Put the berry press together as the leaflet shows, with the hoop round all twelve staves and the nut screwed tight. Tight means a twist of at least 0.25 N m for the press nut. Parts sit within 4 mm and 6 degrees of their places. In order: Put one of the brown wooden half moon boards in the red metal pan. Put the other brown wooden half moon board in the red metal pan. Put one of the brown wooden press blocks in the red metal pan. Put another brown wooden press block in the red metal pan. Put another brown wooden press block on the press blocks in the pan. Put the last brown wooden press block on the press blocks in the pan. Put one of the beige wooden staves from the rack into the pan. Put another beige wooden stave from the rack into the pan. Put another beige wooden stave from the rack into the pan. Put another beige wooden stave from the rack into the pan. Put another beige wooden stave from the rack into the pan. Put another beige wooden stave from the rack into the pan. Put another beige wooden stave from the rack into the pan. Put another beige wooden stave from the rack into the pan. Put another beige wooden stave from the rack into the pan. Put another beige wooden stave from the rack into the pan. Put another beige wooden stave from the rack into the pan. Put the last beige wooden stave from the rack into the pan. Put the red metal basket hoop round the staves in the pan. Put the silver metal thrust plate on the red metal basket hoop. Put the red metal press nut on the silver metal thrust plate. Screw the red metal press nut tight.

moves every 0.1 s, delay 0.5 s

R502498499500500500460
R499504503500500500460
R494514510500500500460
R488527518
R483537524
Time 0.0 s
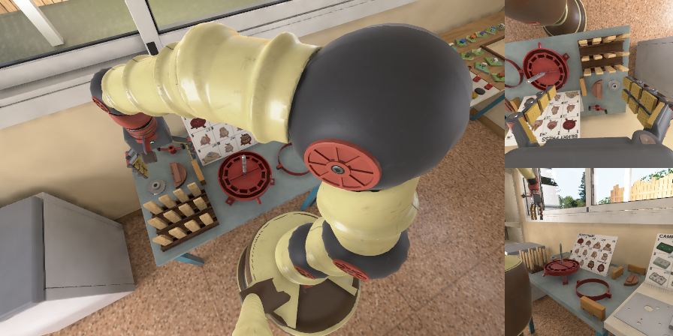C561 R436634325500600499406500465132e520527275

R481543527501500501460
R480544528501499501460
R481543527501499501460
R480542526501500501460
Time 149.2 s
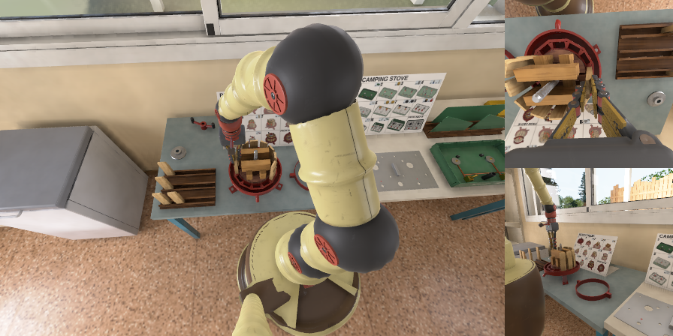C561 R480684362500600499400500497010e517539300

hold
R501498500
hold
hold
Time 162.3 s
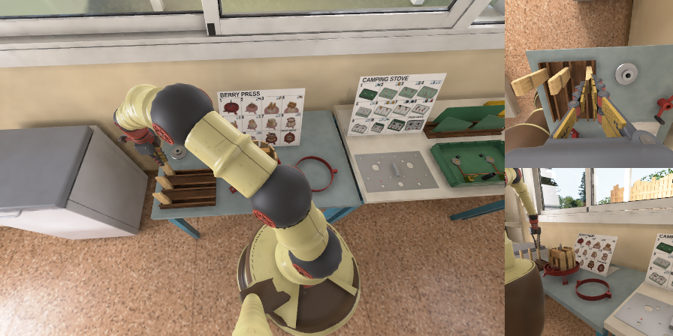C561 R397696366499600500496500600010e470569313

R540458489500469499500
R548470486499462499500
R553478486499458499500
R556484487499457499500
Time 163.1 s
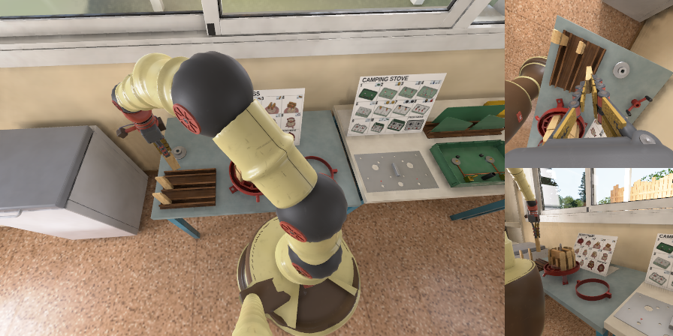C561 R418668359498600500441499581010e491546302

R556483485500456499500
R556483485500456499500
R555484485500456498500
R555483485500456498500
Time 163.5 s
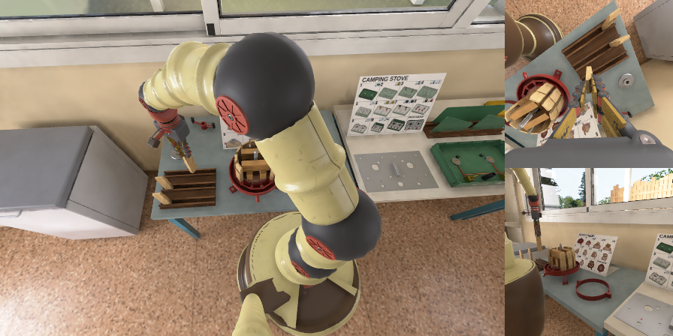C561 R440661353499600500405499531010e507537292

R555486486500456499500
R554499486500458499500
R550517488500462498500
R537534492500471498500
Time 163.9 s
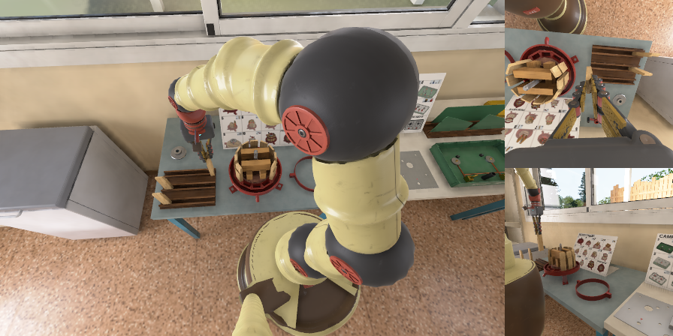C561 R462655346499600500405499470010e523530281

R524544497500481499500
R515543503500491499500
R510535507500496499500
R508524508
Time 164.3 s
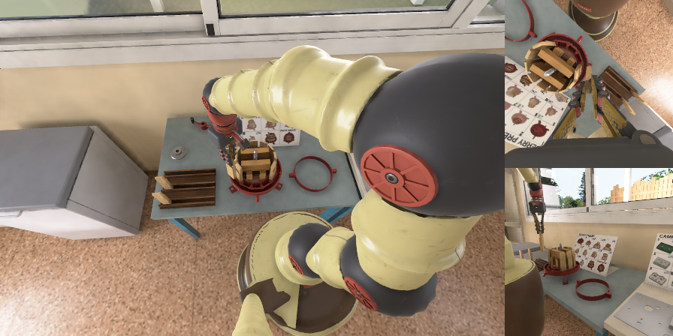C561 R484655341499600500438499422010e533529270

R506515506
R504506503
hold
R501499500
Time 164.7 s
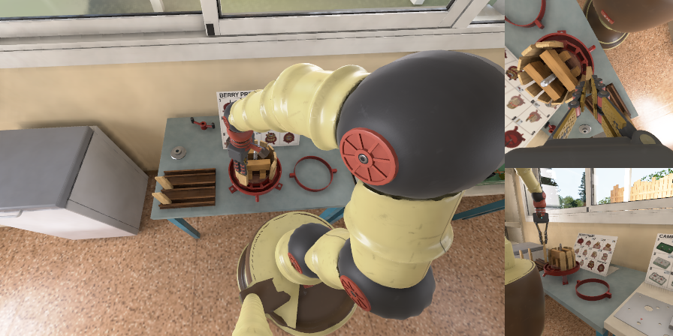C561 R491672341500600499453499412010e530531277

R501499500
hold
hold
R502499500
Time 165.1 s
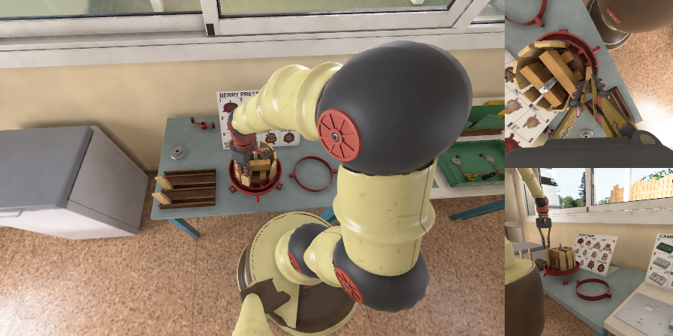C561 R493676343501600499453499412010e528533281

R502501501
R502503502500501500500
R502504502
R502504501
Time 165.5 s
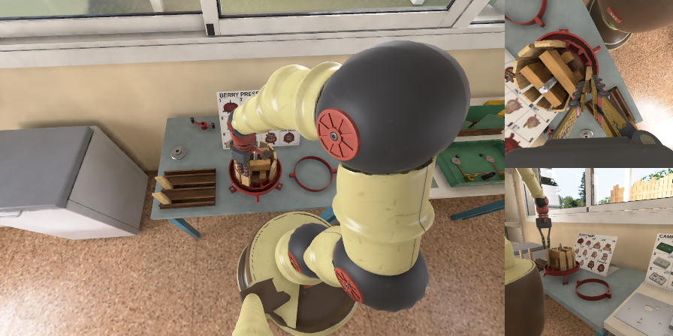C561 R493676343501600499453500412010e528533281

R502504499
R502504499
R501505499
R501505499
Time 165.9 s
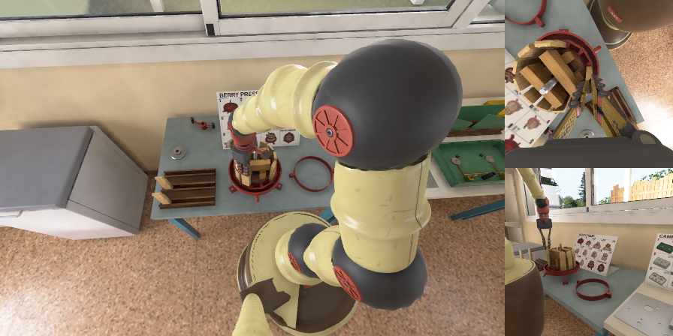C561 R493678344501600499452499412010e527533283

R501505499
R501504499
R501504499
R501504500
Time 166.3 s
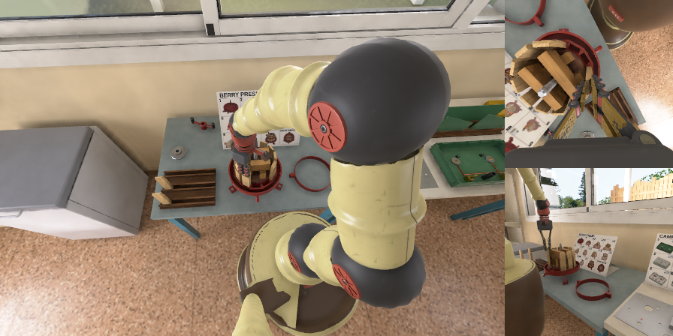C561 R493680344501600499452500412010e526534285

R501504500500500501500
R501502500
R501501499
hold
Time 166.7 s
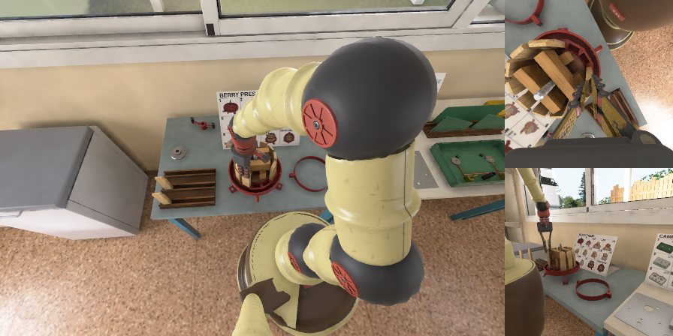C561 R493683344501600499452500412010e525535286

hold
R501499500
hold
hold
hold
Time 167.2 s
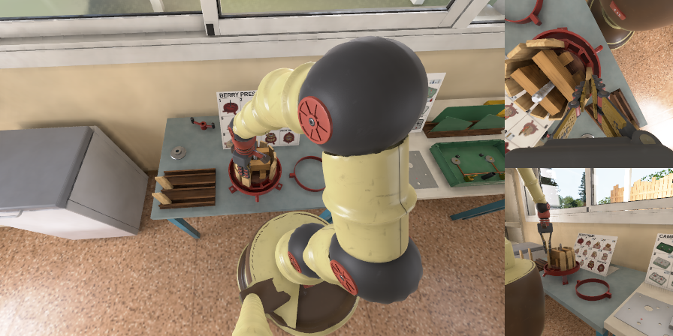C561 R493684344501600499453499412010e525535287

R501498499500500500500
hold
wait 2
R502499499500500501514
R502499499500500500509
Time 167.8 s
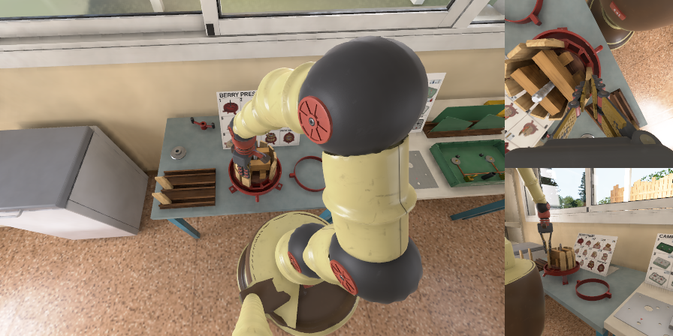C561 R493684344501600499452499412010e525535287

R501499500500500500500
hold
hold
R502498499
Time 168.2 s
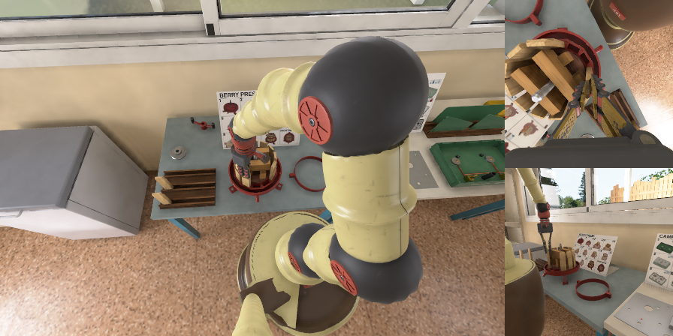C561 R493684344501600499453499412010e525535287

hold
hold
hold
R500487499
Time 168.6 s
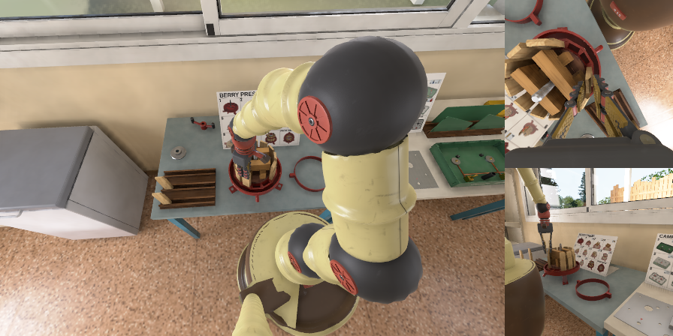C561 R493684344501600499453499412019e525535287

R498473498501500501513
R492459498501499501500
R484455497500497500500
R467465501500494500500
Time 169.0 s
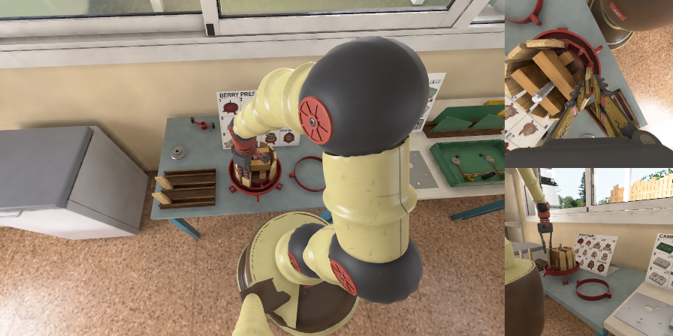C561 R493684344501600499453499412019e525535287

R453483502499492500500
R445500502499492500500
R444509501499491500500
R446513499500491501500
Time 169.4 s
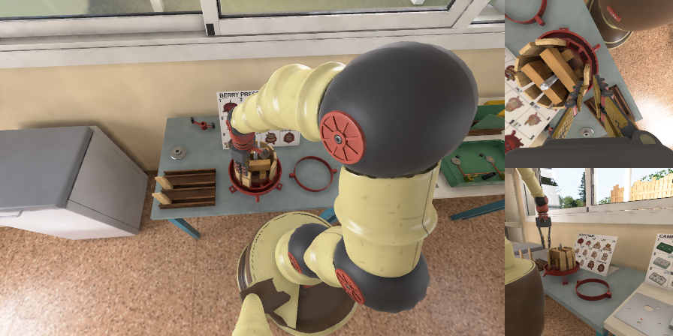C561 R489670343500600500454500411024e529531278

R447513498500491501500
R447512498500491501500
R445513499500490501500
R444514499500490502500
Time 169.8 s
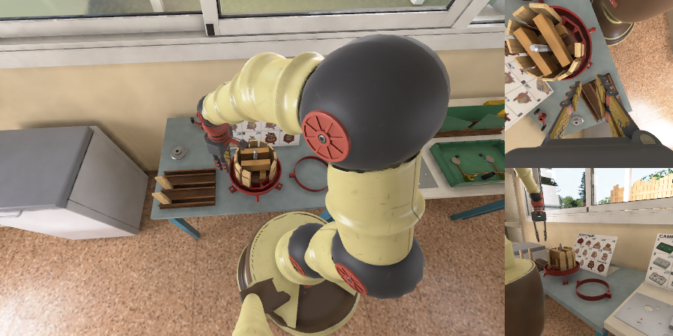C561 R469668344501600499465500406032e520533284

R444514499500491502500
R444513500500491502500
R445512500500491501500
R447512500500491501500
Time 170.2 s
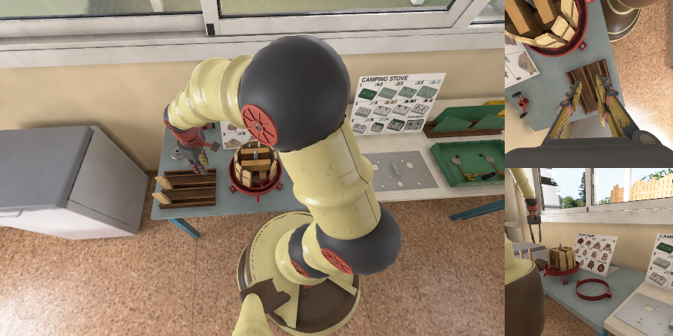C561 R446673344502600500477500403032e506538292

R449511499500491502500
R456511499500493502500
R464509500500494502500
R474507500500495501500
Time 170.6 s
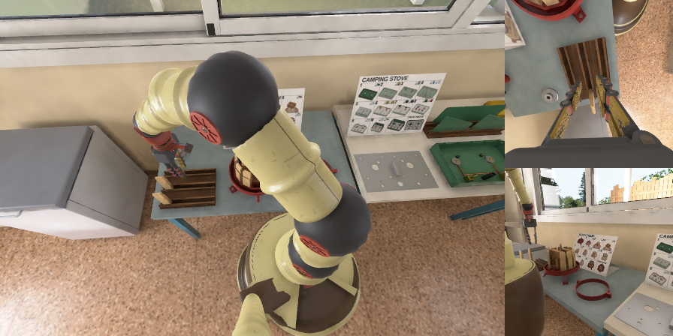C561 R424679344502600500490500401032e490546297

R483503500
R492501500
hold
R501499499501499501500
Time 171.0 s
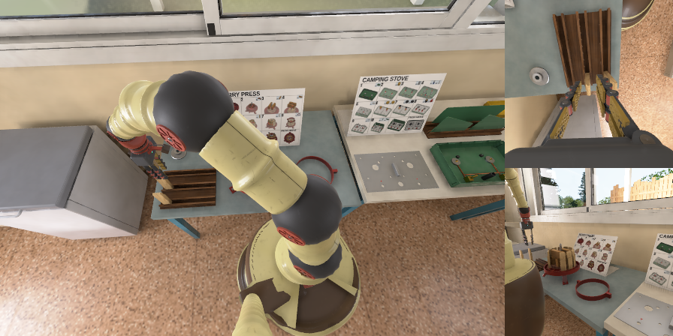C561 R405684344502600499500499400032e478555301

hold
R501498499
R501500500
R502507500
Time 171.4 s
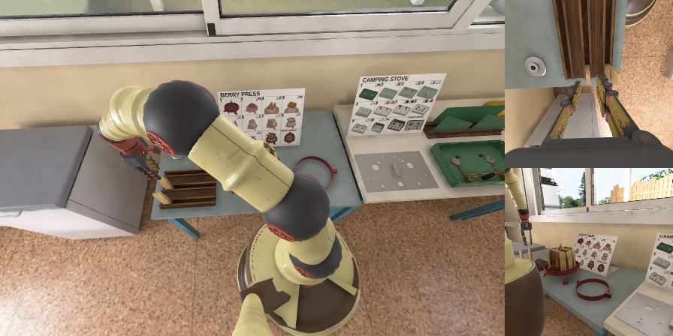C561 R401685345501600499503499400032e475558301

R502515500
R501519500
R501518500500500500468
R501514499
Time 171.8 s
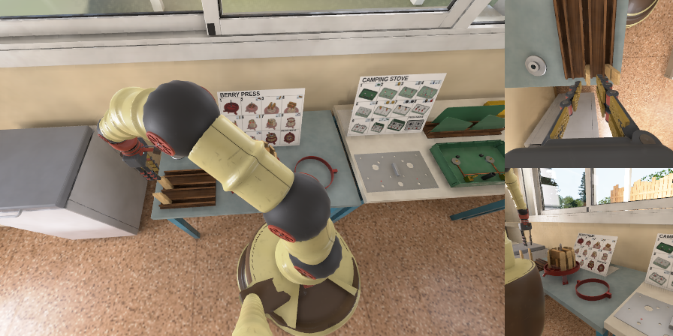C561 R400685345501600500504500400032e475557301

R502510499500500501500
hold
R502500500
hold
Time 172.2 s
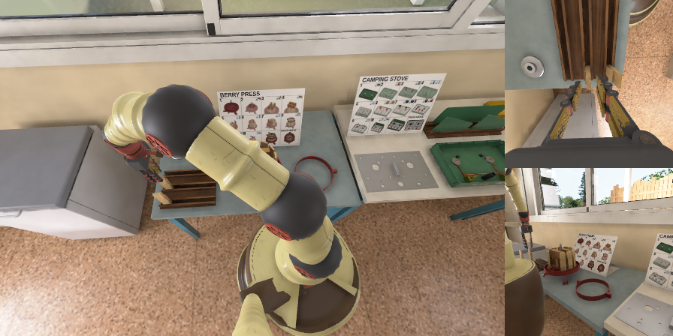C561 R400693345501600500504500400032e472561303

hold
hold
hold
hold
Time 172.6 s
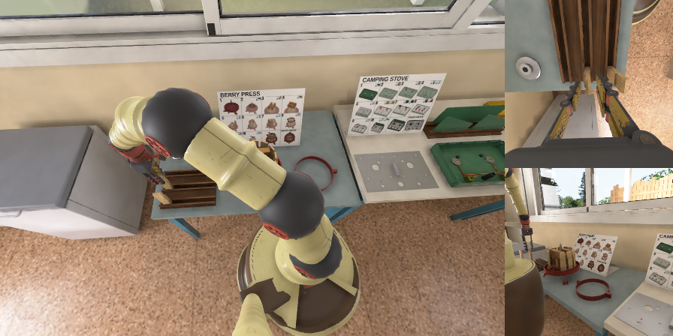C561 R401696345500600500504500400032e472562303

hold
R501485499
R503471499500501500500
R507456499500506500500
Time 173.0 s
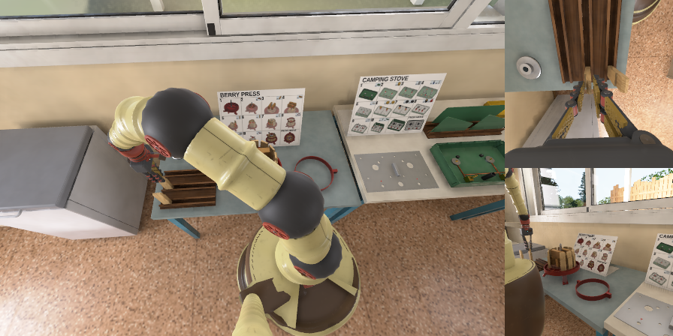C561 R400696345500600500504500400011e472563304

R515451498500512500500
R525451498500521500500
R536457498499529500500
R545467497499537499500
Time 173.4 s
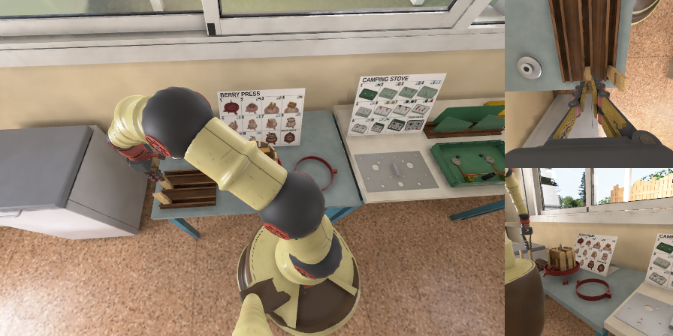C561 R401691345500600500503500400010e474560302

R550473497499542499500
R553478496499545499500
R554479495499545499500
R555481494500545499500
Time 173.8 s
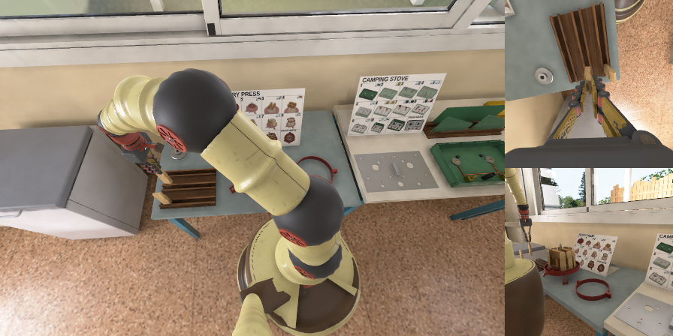C561 R409672344499600500476500403010e486548297

R556480494500545499500
R557479495499546499500
R556478496499546499500
R555479497499546498500
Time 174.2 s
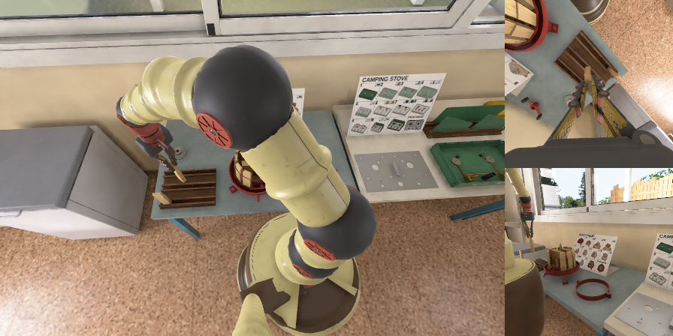C561 R429663342499600499424499435010e502538291

R555479498499545498500
R555480498499545499500
R555480497500546499500
R556481495500546498500
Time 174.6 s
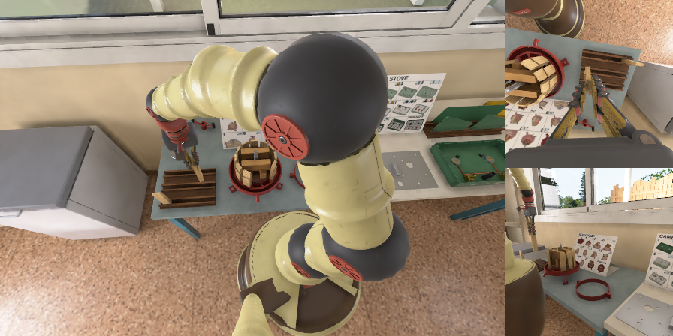C561 R450655340498600499400498495010e519531281

R556484494500546498500
R554495495500545499500
R550509496500542499500
R539528497499534498500
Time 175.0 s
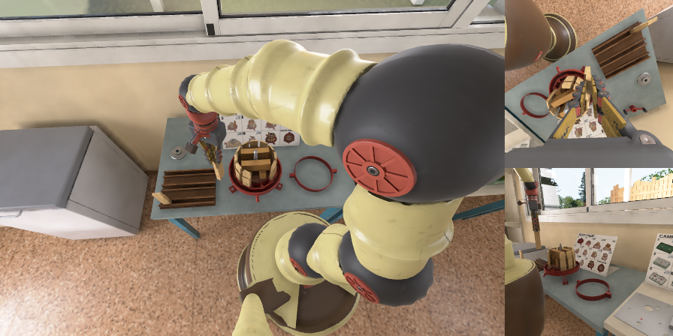C561 R471647340498600499417498556010e533528270

R528542498499525498500
R519550500500517499500
R514549501501512500500
R510542504501507500500
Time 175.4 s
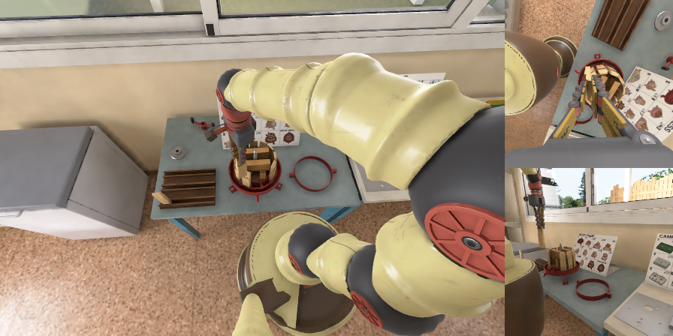C561 R492645339498600500466499594010e540528259

R506534508
R503524509
R501516507
R501507503501500500500
